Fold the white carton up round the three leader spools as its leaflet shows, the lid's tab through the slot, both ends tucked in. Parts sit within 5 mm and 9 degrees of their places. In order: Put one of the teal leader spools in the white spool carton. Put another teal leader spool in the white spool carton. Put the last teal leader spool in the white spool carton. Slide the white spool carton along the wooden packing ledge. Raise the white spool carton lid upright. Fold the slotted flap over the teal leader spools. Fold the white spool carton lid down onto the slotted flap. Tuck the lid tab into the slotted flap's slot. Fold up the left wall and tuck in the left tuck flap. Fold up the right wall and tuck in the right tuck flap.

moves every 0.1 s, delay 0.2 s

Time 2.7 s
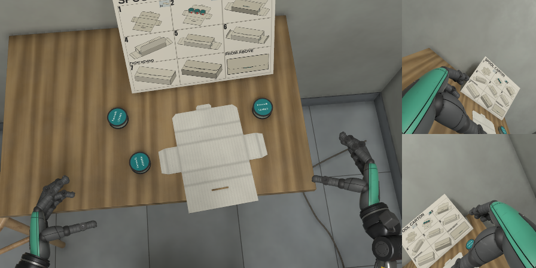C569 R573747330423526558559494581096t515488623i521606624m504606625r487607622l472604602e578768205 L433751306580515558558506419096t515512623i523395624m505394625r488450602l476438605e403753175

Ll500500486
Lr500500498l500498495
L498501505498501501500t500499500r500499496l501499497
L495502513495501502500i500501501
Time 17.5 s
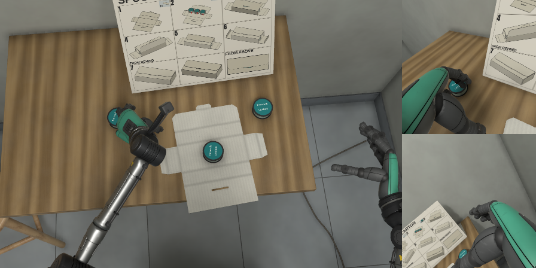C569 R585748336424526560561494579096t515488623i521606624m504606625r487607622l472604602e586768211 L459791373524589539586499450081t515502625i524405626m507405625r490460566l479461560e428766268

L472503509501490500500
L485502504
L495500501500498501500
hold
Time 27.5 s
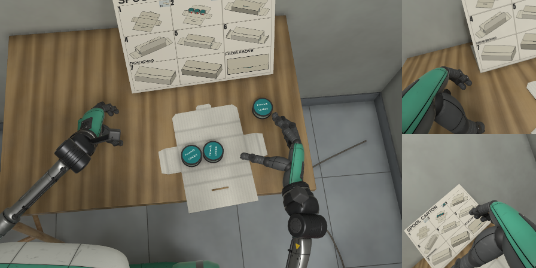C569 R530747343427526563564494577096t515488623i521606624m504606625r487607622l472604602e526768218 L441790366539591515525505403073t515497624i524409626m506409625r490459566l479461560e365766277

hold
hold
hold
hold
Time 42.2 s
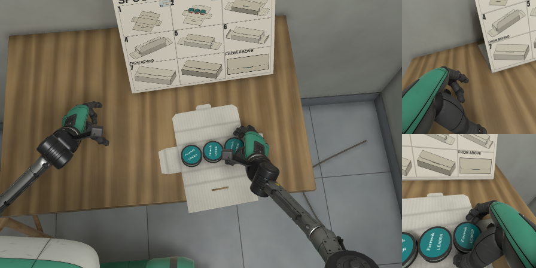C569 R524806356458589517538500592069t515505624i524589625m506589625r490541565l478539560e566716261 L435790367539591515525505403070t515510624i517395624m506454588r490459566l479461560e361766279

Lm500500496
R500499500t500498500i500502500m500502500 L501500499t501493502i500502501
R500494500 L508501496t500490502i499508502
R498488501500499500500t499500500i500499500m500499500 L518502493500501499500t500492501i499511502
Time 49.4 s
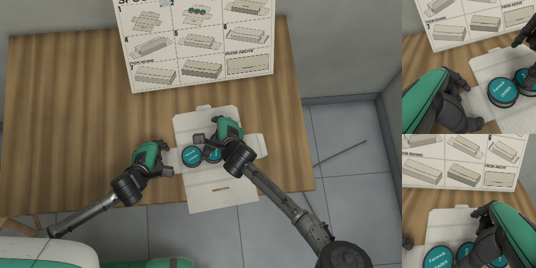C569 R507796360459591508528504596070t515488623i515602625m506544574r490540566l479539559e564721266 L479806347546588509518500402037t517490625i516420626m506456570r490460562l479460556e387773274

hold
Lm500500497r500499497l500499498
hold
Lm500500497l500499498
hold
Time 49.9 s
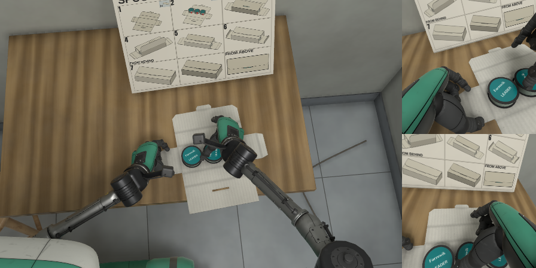C569 R507796360459591508528504596070t515488623i515602625m506544574r490540566l479539559e564721266 L479806347546588509518500402037t517490625i516420626m507456565r490459557l478459552e387773274

L500501499m500499498r500499499l500499499
L499498499499501501500
R495499501t500503501i500501500 L495497499
R484499503499498499500 L489496499500501500500t500473495r499498499
R471498507497495498500t500509501i500495500 L482498499
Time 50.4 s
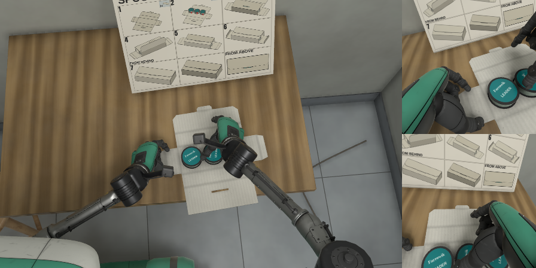C569 R506797360459591508528504596069t515489623i515602625m506544574r490540566l479539559e564721266 L478805347546589508517500402037t516490625i516420626m506455563r490458556l478458551e387773274

R457497510496492498500t500507501i500495501e485521526 L476499498
R449496512496491498500t500510500i500492500 L472499498
R446495513496491498500t500504500 L468499497
R446496512495491498500t500507500i500491500 L465500497e469499491
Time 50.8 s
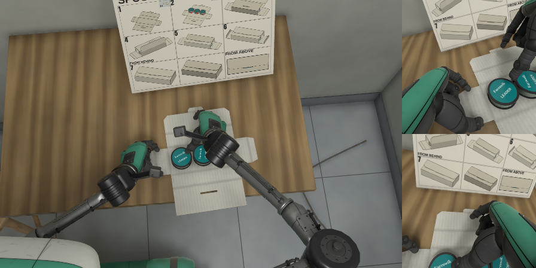C569 R490796364461592499518509598057t515498625i515596626m506544574r490540566l479539559e558730276 L469805346546588508517500401037t516489625i516420626m506455563r490457556l478458551e378774272

R446495512495491498500t500509500i500495500 L463500497e467497491
R446495512496491498500t500505500i500496500m500500499r500500499 L463500497e468496490
R446496512496491498500t500499500m499500500r499500500 L464499497e470495489
R447496512496491497500t500502500i500494500 L464499497e470494489
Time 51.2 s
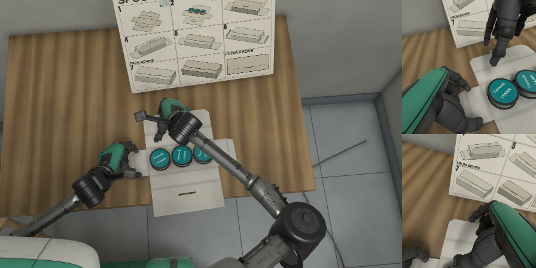C569 R467794370464592487505516599044t515507625i515588625m506544574r490540566l479539559e544739292 L453805346546588508517500401037t516489625i516420626m506455563r490457556l478458551e365773268

R446496512496491497500t500509500i500489500m500500501r500500501 L464499497e470492489
R446498512496491498500i500488500 L464500496499500500500
R446499512496492498500t500510500i500490500 L464500497
R451500511496492498500t500509500i500495500 L464500497
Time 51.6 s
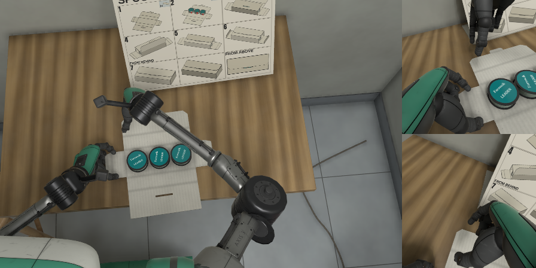C569 R447793374469592477494522597035t515511625i515580625m506544574r490540566l479539559e530741303 L440805345546589508517500401037t516489625i516420626m506455563r490457556l478458551e355771265

R462502508497494499500t500499500 L463499497
R476503505499496499500t500503499i500492499m500500498r500500498l500500498 L463499497
R490501502i500499500m500499500r500500499l501500500 L464500496e472481488
Rt500505499i500498499m500500499 L466499497e474480489
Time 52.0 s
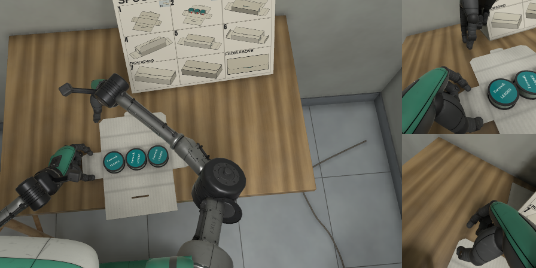C569 R428793379475591468484529594025t515518625i515572625m506544574r490540566l479539559e507741313 L422805344546589508517500401037t515489625i516420626m506455563r490457556l478458551e340764258

Rt499502500i499503500m500500501r500500501l500500501 L469499497e478481490
L474500497e482484491
R500500500 L478500498e486486493
L483500499e489488495
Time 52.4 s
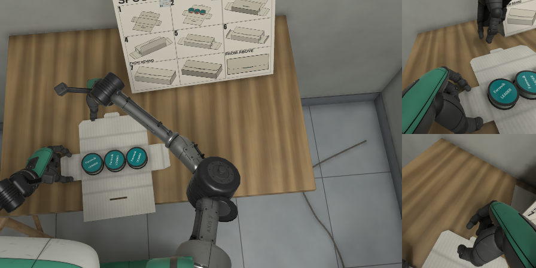C569 R427793379475592469483528595020t515522624i515572625m506543574r490540566l479539559e507741313 L409805343546589508516500401037t515489625i516420626m506455563r490457556l478458551e330756254

L487499499
L492499499
hold
L499500500
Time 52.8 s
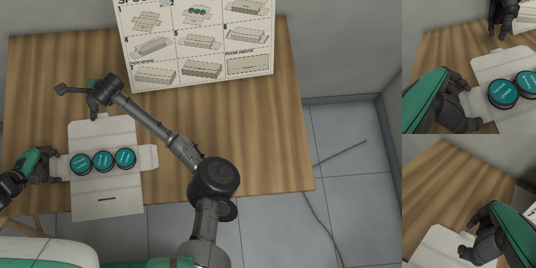C569 R427793379475592469483528595021t515522624i515572625m506543574r490540566l478539559e507740313 L403805342546589507516500401037t515489625i516420626m506455563r490457556l478458551e326752252

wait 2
R500506502497501500500 L500497499502499500500
R500512505494502499500t500499500 L501496498504499500500
R499515506493502499500 L501496498505500500500
R499514506493501499500i500501500 L501496498506500500500
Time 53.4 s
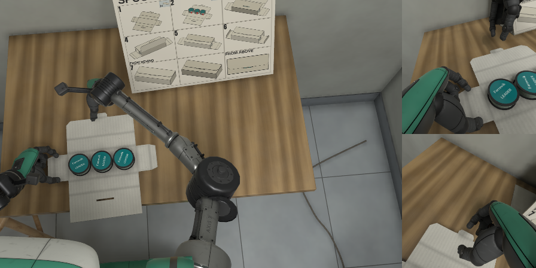C569 R428795380474591466484531594021t515522624i515572625m506543574r490540566l478539559e504741313 L403804342546588510517502401037t515489625i516420626m506455563r490457556l478458551e326752251

R500515506493501499500 L501495498506499501500
R500514504494502499500t500501500i500499500 L500496498505499501500
R500509498t501500500i500499500 L500497499
R501504492i500501500 L500499499502500500500
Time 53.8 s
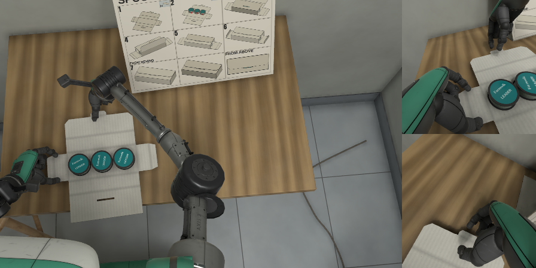C569 R427802382475587457487541590022t515521624i515573625m506543574r490540566l478539559e495740314 L403802342545588517518510402037t515489625i516420626m506455563r490457556l478458551e326752248

R503503489i500500501
R503503489501500500500t500501500i500498500e515503498 L501500500500500500500
R502503492507500501500t500504500i501496500m500500499r500500499 L500502501497500499500
R500503496513500502500t500501501i500497500m499500500r500501500 L499505502494500499500
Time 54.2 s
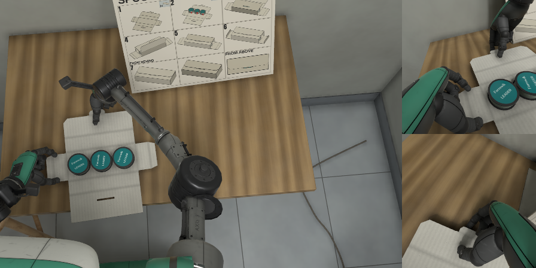C569 R428804378475586456488542590022t515521624i515573626m506543574r490540566l478539559e500742313 L403802342545587519518512402037t515489625i516420626m506455563r490457556l478458551e326753247

R500503497515500503500t500501500i500497500m500501500 L499506502492500499500
R500502497515500503500t500503499i500495499m500500498r500500498l501500498 L500506501492500499500
R500503498515500503500t500501500i500499500m500500501r500499500l501500500 L500506501495500499500
R500504498513500502500i499501500m500500501r500500501 L500507500
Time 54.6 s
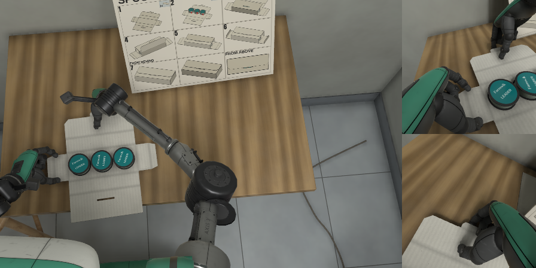C569 R428805377472592473487525596018t515523624i515570626m506544574r490541566l478539559e509745310 L403804342546588511518503402037t515489625i516420626m506455563r490457556l478458551e326752251

R500504498512500502500t499500500r500500501l500500501 L500508499
R500504498512500502500 L500507499
R500504499508500502500i500498499 L500508499
hold
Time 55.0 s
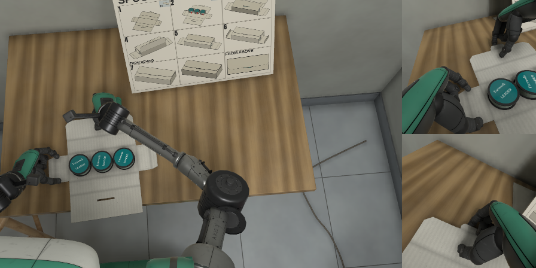C569 R428807377470595491487505599020t515523624i514572626m506544574r490540566l479539559e514749306 L403806342547588508518500402037t515489624i516420626m506455563r490457556l478458551e327753251

Ri501497499
hold
R500503500t500505499i501493499m500500498r500500499l500500499
Rt500507499i501492499m500500497r500500497l500500497
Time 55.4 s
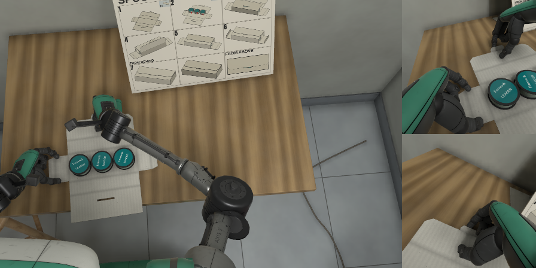C569 R428807377469595496486500599021t515522624i515572625m506544574r490540566l479539559e514749305 L403806342547588508517500402037t516490624i517420626m506455563r490457556l478458551e327753251

R500503500501500500500m500500497
R500502499504499500500m500500497r500500497l501500497
R500501497507499501500t500503500i501494499m500500497r500500497l501501498
R500501496510500502500t500503500m500500497r500500497l501501498
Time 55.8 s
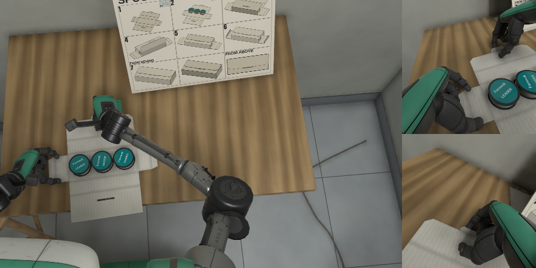C569 R428807377469595497486499599014t516527624i515569625m506544571r490540563l479539557e515750304 L403806342547588508517500402037t516490624i517420626m506455563r490457556l478458551e327753251

R500501496509500501500
R500502496t500503500i500495499m500500497r500501498l500501498
R500502498499500500500i500495499e502497501
R500502499495500500500t500501500i500495499
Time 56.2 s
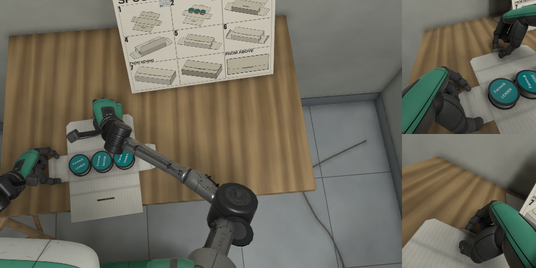C569 R428807376468594508486487598009t516531623i516567625m506544568r490540560l479540554e518753301 L403806342547588508517500402037t516490624i517420626m506455563r490457556l478458551e327753251

R500502500495500499500t500501500i500495499r499501499
Ri500495499
hold
Ri501495499
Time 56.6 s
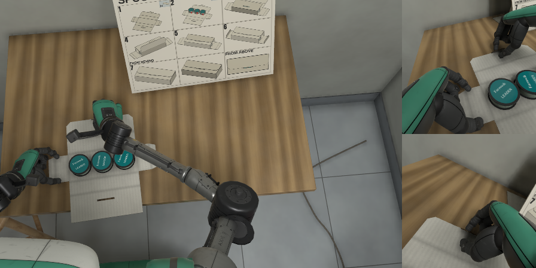C569 R428807375468595504486491599005t516534623i515565625m506544566r490541559l479541553e518751302 L403806342547588508517500402037t516490624i517420626m506455563r490457556l478458551e327753251

hold
Rt500501500
hold
hold
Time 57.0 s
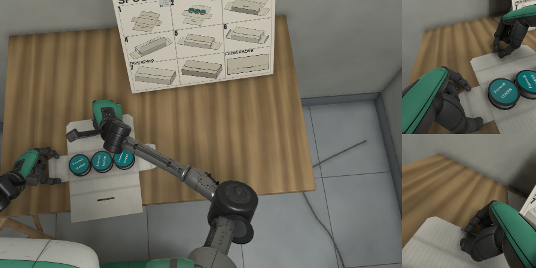C569 R428807375468595503486492599004t516534623i516563624m506544566r490541559l479541553e517751303 L403806342547588508517500402037t516490624i517420626m506455563r490457556l478458551e327753251

hold
hold
R500499502497500500500
R499498503495500499500
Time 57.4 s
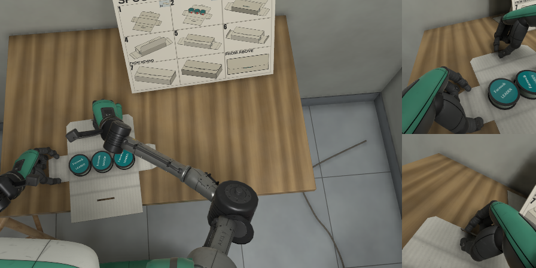C569 R428807375468595503486492599003t516535623i516563624m506544566r490541559l479541553e517751303 L403806342547588508517500402037t516490624i517420626m506455563r490457556l478458551e327753251

R498496504495500499500t500498500i500498500m500500502r500500501l501500501
R498496503494500499500t499494501i499503501m500501504r500500502l500500503
R497496504491500499500t499490501i499507501m500500504r500499506l500499504 L501504499500499501500
R494497505488500498500t499493501 L501499498501499501500
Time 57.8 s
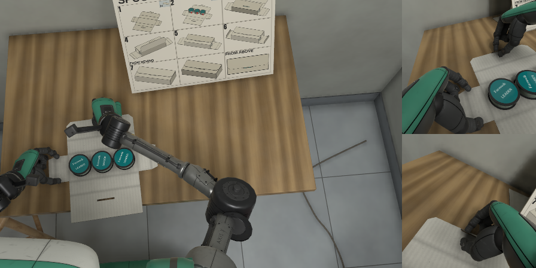C569 R428806376469595498486497599003t516535623i516562624m506544566r490541559l479541553e516749304 L403806342547588508517500402037t516490624i517420626m506455563r490457556l478458551e327753251

R491496505486500497500t500493501i500506500m500500502r500499505 L501495499502500500500
R491496504485500497500t500497500i500502500m500500502r500500502l500500502 L500492499504500500500
R491498504485500497500t501497500i500502500m500500502 L500492499505500501500
R490500504485500497500t500498500m500500502 L501493498505500501500
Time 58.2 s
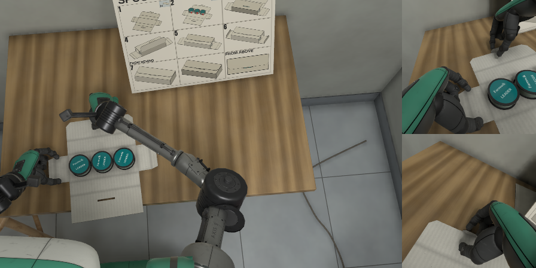C569 R425805377472594480486517598017t515525624i515570625m507544570r490540565l479540557e507745310 L403805342546588510518502402037t515490624i516420626m506455563r490457556l478458551e326752250

R489501504485500497500m500500502l500499501 L501495499506500501500
R490502502487500498500t500498500i500501500m500500502 L500496499506500501500
R494501496t500499500
R499500490500500500500t500498500i500501500l501500500
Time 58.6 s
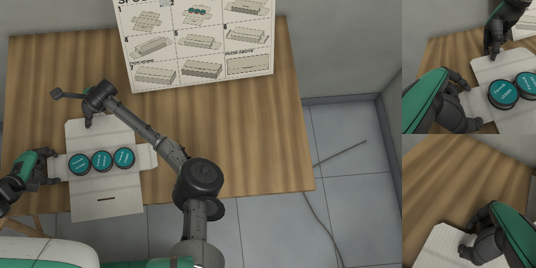C569 R421804378475587459487539591020t515522624i515571625m507544573r490540566l478539559e493741314 L403803342545588517518510402037t515490624i516420626m506455563r490457556l478458551e326753247

R503500488503500500500t500499500
R503500488504500500500t500497500i500503500
R502501490509500501500e524505496 L500502501497500500500
R501502492515500503500t500497500i500503500m499500501e528507494 L499505502494500499500
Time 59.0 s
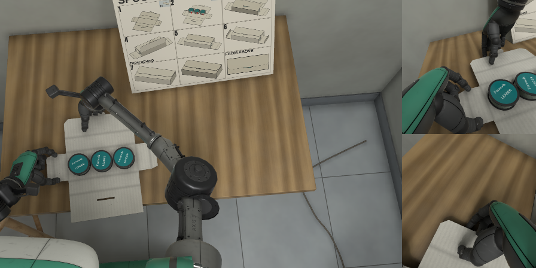C569 R420805374475587458487540591022t515521624i515573625m507544574r490540566l479539559e498743313 L403802342545587519518512402037t515490624i516420626m506455563r490457556l478458551e326753247

R501503492518500504500t500497500i500502500e528509490 L499506502493500498500
R501502492517500504500i500502500 L499507501493499499500
R500501495511500502500 L499510501495500500500
Ri500499500r500500501 L500513500
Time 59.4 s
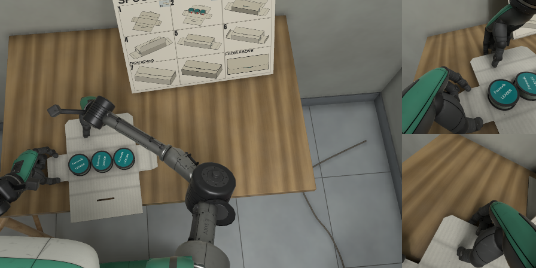C569 R421806372472594479486518597028t515517624i515578625m506544575r490540566l479539559e509746309 L403804342546588511518503402037t514490624i516420626m506455563r490457556l478458551e327752250

Ri500498500 L500509500
Ri500497500m501500500
R500500500 L501508499500499500500
Ri500496500r500500499
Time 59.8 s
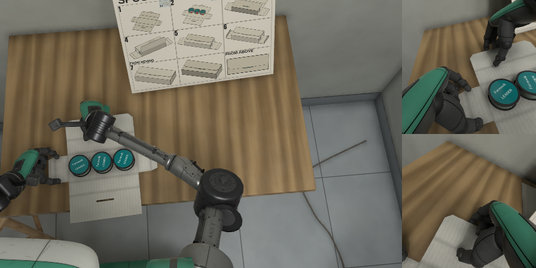C569 R421806371471595485486512598030t515517624i515579625m506544575r490540567l479539559e510747308 L403806342547588508517500401038t515490624i517421626m506455563r490457556l478458551e327753251

hold
R500501500501500501500
R501502498505500501500
R502503496511500502500t500499500
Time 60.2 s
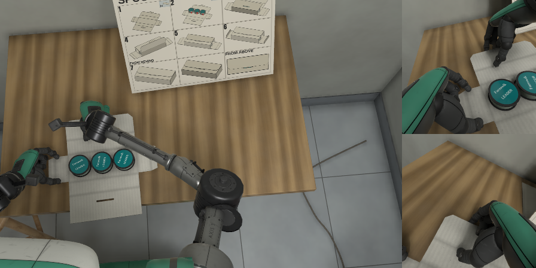C569 R420806371471595485486512598030t515516624i514579626m507544575r490540566l479539559e510747308 L403806342547588508517500402038t515491624i517421626m506455563r490457556l478458551e327753251

R502503494514500502500i501496499
R501504493514501503500t500502500i501498499
R501503493514501503500t500503500i501494499m500500499
R501502493515500502500t500505500i501491500m500500497r500500497l500500498
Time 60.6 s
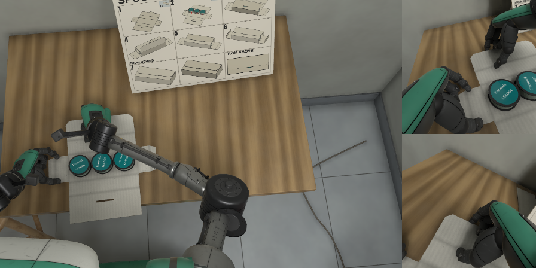C569 R421806370469595500486495599029t515517624i515580625m507544575r490540566l479539559e514751304 L403806342547588508517500401038t515490624i517421626m506455563r490457556l478458551e327753251

R500501494513500502500e508510489
R500501494511500502500m500500497r500500497l501500497e506508490
R500502495511500502500m500500497r500500497
R500502495511500502500m500500497l500500498
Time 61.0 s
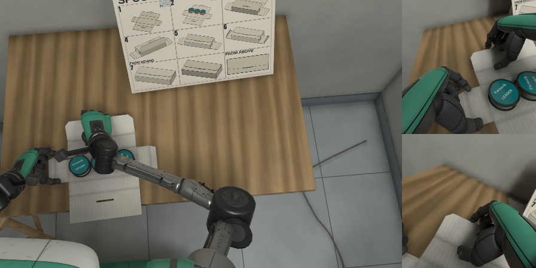C569 R421805369466592519487476596026t515522624i515581626m507544572r490540563l479539557e518755299 L403806342547588508517500401038t515491624i517421626m506455563r490457556l478458551e327753251

R501502494511500502500m500500497r500500497l500500498
R501502494512500502500m500500497r500501498l500501498
R501502494513500502500m500500497r500501498
R501501494512500502500l500501499
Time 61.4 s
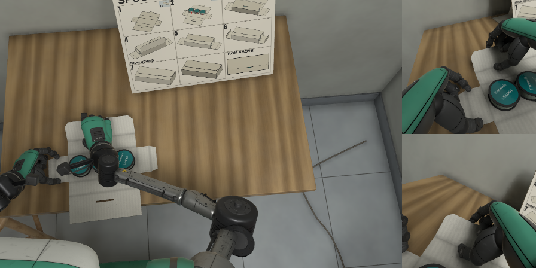C569 R421805368464587533488460591024t516523624i515581626m507544568r490540560l479539555e519759294 L403806342547588508517500401038t515491624i517421626m506455563r490457556l478458551e327753251

R501498494505500501500r500501499l500501499
R501495493497500500500m500500499
R501493493493500499500i501491499
R501492492491499498500t500499500i501492499
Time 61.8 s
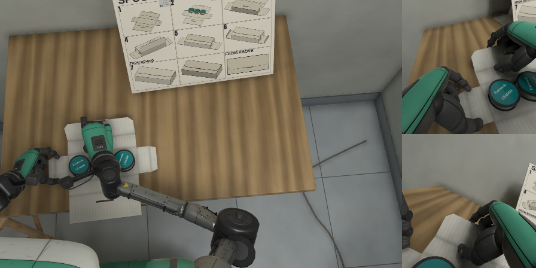C569 R422803366463582543489450586024t515523624i515581626m507544566r490541559l478541553e520761290 L403806342547588508517500401038t515491624i517421626m506455563r490457556l478458551e327753251

R501490490492499498500i501492499e507490509
R502489488493499499500t500499500i500494500m500500501
R502488488493500499500i500493500
R502488488494500499500
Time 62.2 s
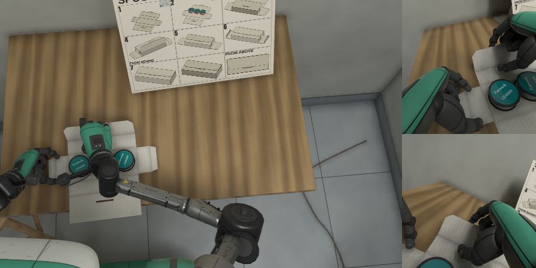C569 R422799362464587534488460591023t515522624i515578625m507544565r490541559l478541553e523758293 L403806342547588508517500401038t515491624i517421626m506455563r490457556l478458551e327753251

R502490485496500499500i501495499m500500502r500500502l500500501
R503492482497500499500t500496501i501499500m500500505l500500503
R504494480497500499500t500494501i500502500m500500506r500499506l500499504
R504496481m500500506
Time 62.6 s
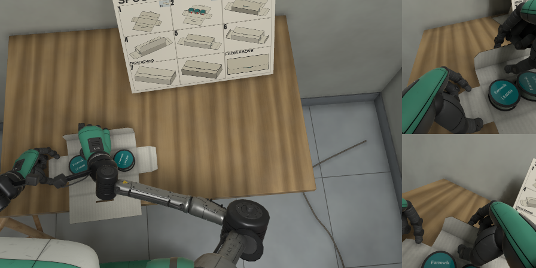C569 R423795355465590527488467594022t515522624i515576625m507544567r490541560l478541553e525757293 L403806342547588508517500401038t515491624i517421626m506455563r490457556l478458551e327753251

R503499482498500500500t500496500i500501500r500499505e506499496
R503501482497500500500t500497500l500500502e506498497
R503502483t500497500i500500499
R503504482497500499500t500496500i500500499l501499502
